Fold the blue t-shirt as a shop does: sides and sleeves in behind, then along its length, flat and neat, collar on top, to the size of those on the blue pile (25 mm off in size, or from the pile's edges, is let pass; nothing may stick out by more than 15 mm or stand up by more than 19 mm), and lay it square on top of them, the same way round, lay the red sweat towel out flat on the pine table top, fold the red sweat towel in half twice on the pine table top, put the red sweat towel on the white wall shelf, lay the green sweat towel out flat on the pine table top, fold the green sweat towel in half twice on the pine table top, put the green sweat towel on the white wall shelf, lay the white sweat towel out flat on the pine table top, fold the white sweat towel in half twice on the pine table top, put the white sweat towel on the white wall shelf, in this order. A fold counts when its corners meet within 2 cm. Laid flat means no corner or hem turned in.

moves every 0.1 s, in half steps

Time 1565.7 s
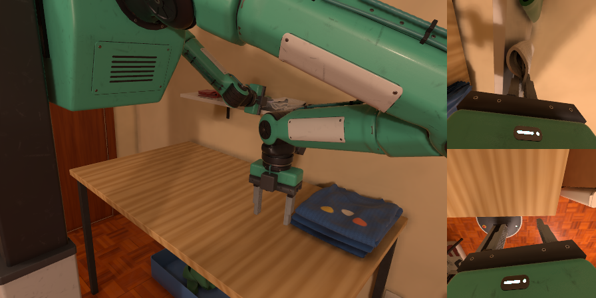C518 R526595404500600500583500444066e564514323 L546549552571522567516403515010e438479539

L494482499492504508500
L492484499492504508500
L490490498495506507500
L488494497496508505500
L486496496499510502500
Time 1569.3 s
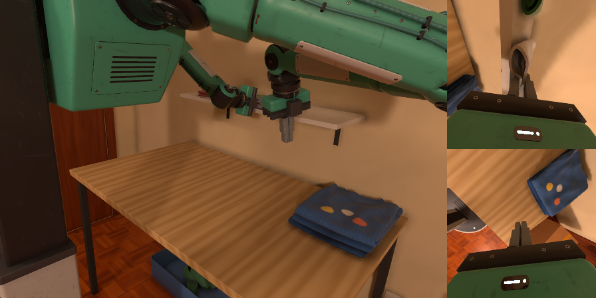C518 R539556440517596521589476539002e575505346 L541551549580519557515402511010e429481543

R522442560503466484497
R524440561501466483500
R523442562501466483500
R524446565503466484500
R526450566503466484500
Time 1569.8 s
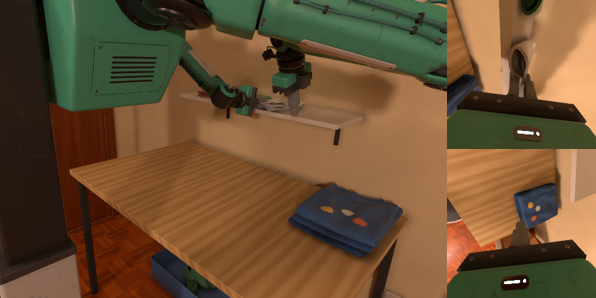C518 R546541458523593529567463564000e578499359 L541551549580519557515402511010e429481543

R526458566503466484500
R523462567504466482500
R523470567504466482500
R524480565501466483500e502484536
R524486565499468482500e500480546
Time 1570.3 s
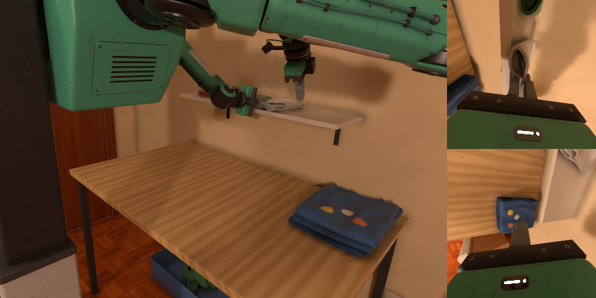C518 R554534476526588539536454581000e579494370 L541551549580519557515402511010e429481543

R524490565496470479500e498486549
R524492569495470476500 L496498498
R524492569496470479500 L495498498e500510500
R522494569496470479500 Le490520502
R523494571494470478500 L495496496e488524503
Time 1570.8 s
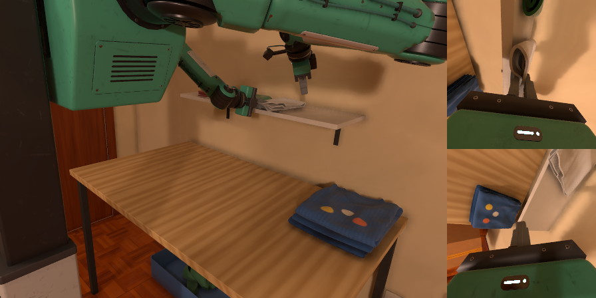C518 R561532496532584543502454589000e578490384 L540550549580519557515402511010e428482544

R523492571495470476500 L493496495e493514501
R522496569495470476500 L491502496e497510501
R524492569496470479500 L495496496e500504500
R523496567496470479500 L494498493
R522494564494470478500
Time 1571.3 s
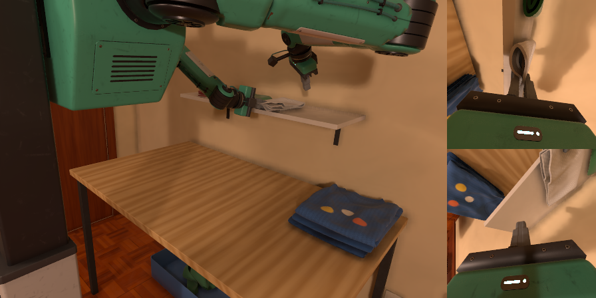C518 R568532516536580549467462586000e575487397 L539551548580519557515402511010e426484544

R520496559494470478500 L493498495
R520494554496474479500
R520498550497480481500 L495498496
R520502548496484483500 L495498496
R519504547496486485500 L495498496
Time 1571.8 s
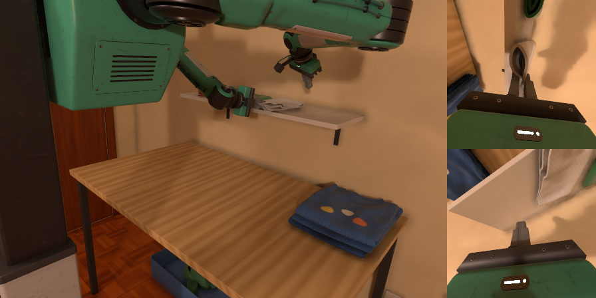C518 R574532531539575552444475579000e570485408 L538551548580519557515402511010e425484544

R519506547496488485500 L495498496
R518510543497490486500 L495498496
R517514540497488486500 L493498495
R517516540496488485500
R518518538496488485500 L496498494
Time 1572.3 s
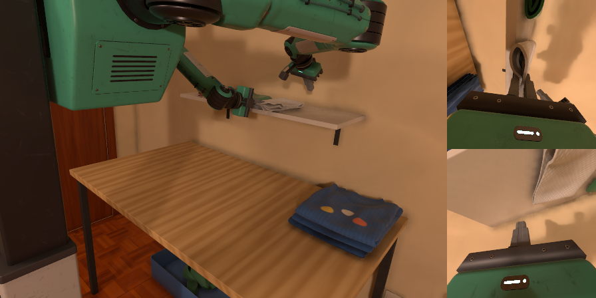C518 R580536543543572554433486573000e564486419 L537551547580519557515402511010e425484545

R517520536496488485500
R516522533495488487500 L495498496
R516524533495488487500 L495496496
R514522528497490486500 L495496496
R510514517498492488500 L497498497
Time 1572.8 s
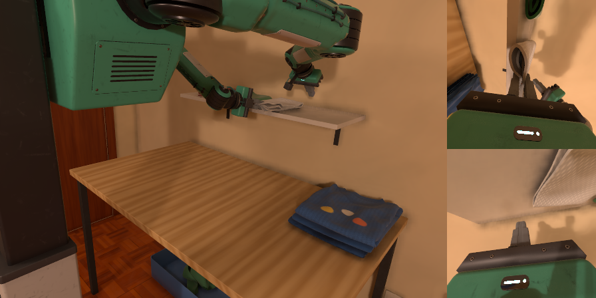C518 R584543553546569556424499565000e557489428 L536551547580519557515402511010e424484545

R505508509499494493500 L497498497
hold
hold
hold
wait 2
R498498495 L502498495
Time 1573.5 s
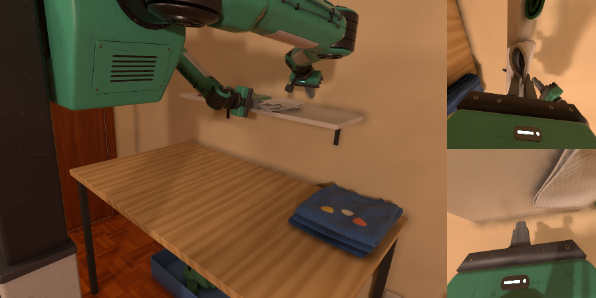C518 R585543554547568556423500564000e555490430 L536551547580519557515402511010e424484545

hold
hold
hold
hold
R495504498
R493512497
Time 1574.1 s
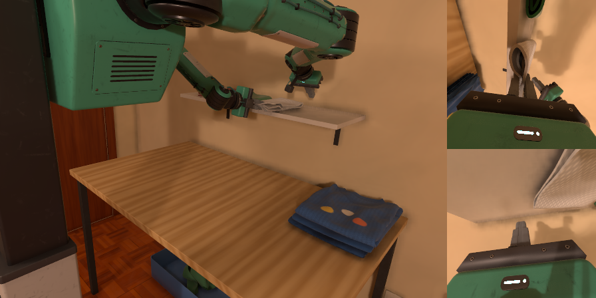C518 R584544554547568556423500564000e555490430 L537551546580519557515402511010e424484545

R488520497
R487524499
R487524501
R491522500e485510515
R493520501
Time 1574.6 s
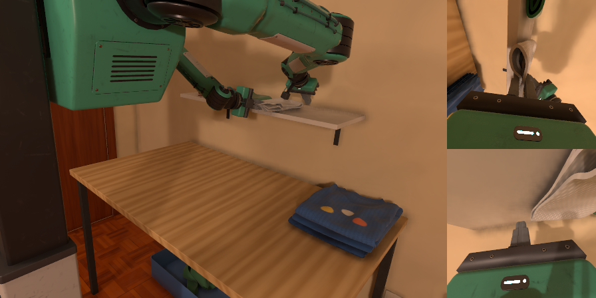C518 R582551554547568556423500564000e554493431 L537551546580519557515402511010e425484545

R493516501
R493510501 L499496497
R495502502
R495498507
R494498508
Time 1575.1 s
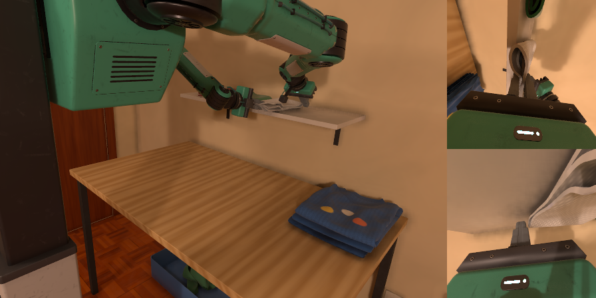C518 R581553556547568556423500564000e551494433 L537551546580519557515402511010e424484545

R493498510
R496496509
R493496510
R494496508
R496496509
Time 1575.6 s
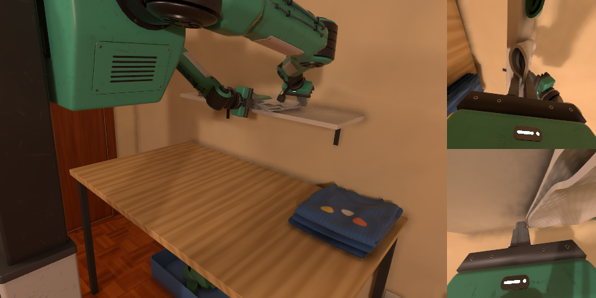C518 R579553560547568556423500564000e547495437 L537551546580519557515402511010e424484545

R494496508
R494496508
R495496507
R494494508
R494494508
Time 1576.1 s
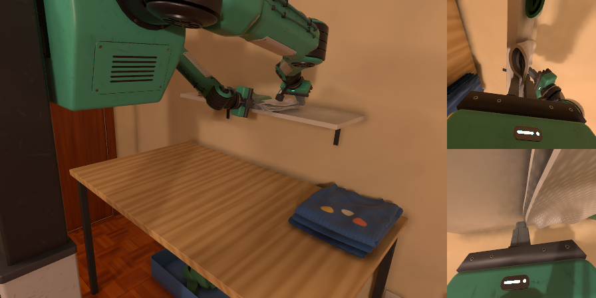C518 R578553564547568556423500564000e543495441 L537551546580519557515402511010e424484545

R496496505
R497496501
R499496497
hold
hold
hold
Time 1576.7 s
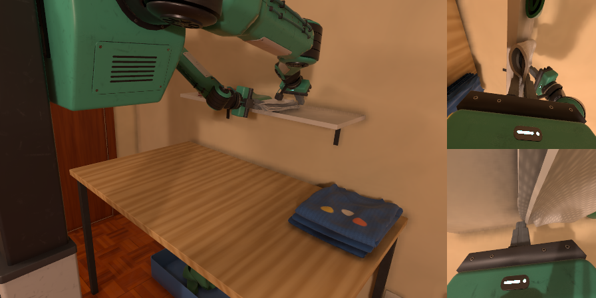C518 R578553565547568556423500564000e540495443 L537551546580519557515402511010e424484545

hold
R497496492
hold
hold
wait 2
R499496493
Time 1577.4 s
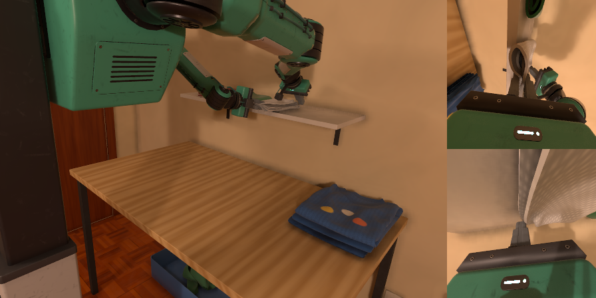C518 R578553565547568556423500564000e541495442 L537551546580519557515402511010e424484545

R502496490
R505496485
R506496481
R506496481
R506496481
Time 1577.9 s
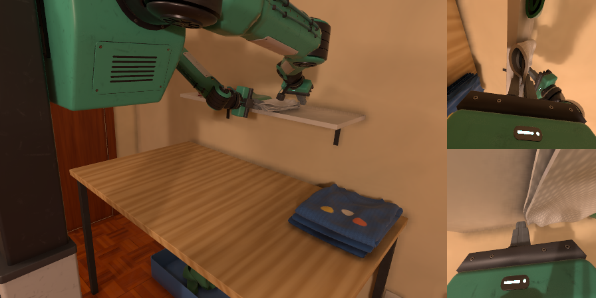C518 R580552562547568556423500564000e545495439 L537551546580519557515402511010e424484545

R506496481
R509494480
R510492478
R508488477
R510484476
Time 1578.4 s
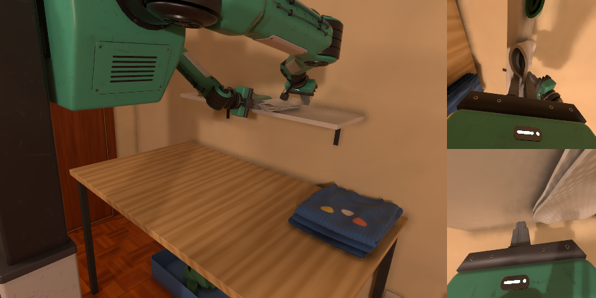C518 R582551558547568556423500564000e550494434 L537551546580519557515402511010e424484545

R508482477
R509480475
R509478475
R509472475
R509470475e516480483
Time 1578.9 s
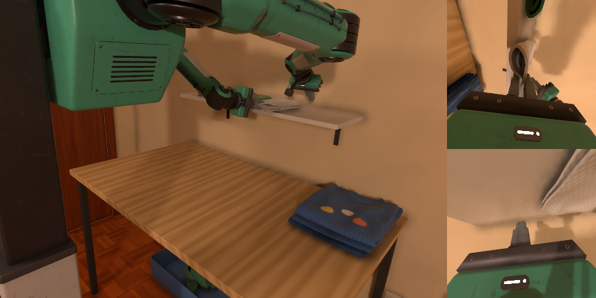C518 R585546552547568556423500564000e557491428 L537551546580519557515402511010e424484545

R507472479
R505478483
hold
hold
R497498497
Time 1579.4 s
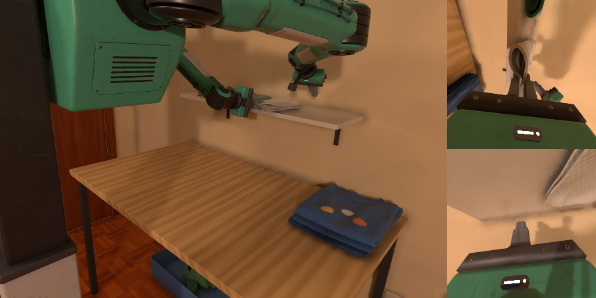C518 R586542549547568556423500564000e560487425 L537551546580519557515402511010e424484545

hold
L497498497500500500540
L497498497500500500540
L497498497502500501540
L497498497502500501529
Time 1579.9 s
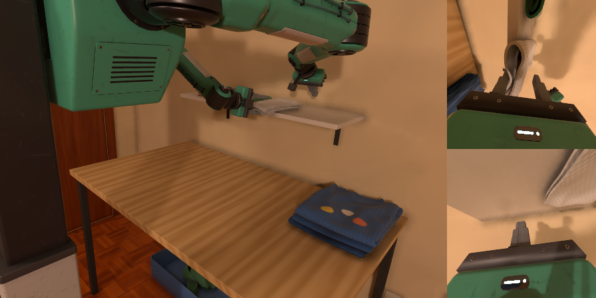C518 R586541549547568556423500564000e560487425 L536551546580519557516402511062e424484545

L496500494
L494500493
L494500493
L495500496
hold
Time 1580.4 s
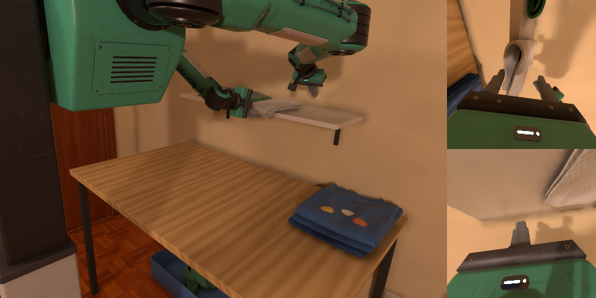C518 R586541549547568556423500564000e560487425 L535552545580519557516402511072e424485545

hold
L499498497
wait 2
L499502497
L497506497501500498500
L494508493
L492510492
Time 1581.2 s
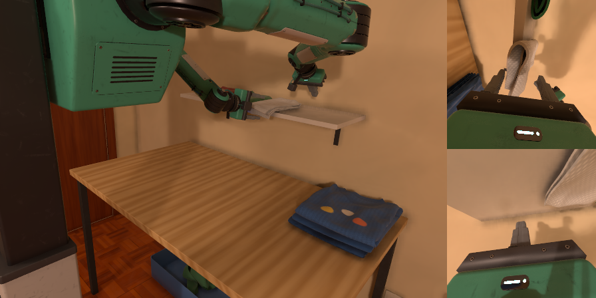C518 R586541549547568556423500564000e560487425 L535554545580519557515402511072e424486545

L491510492501500498500
L487508490
L486504487
L482502486
L477500483
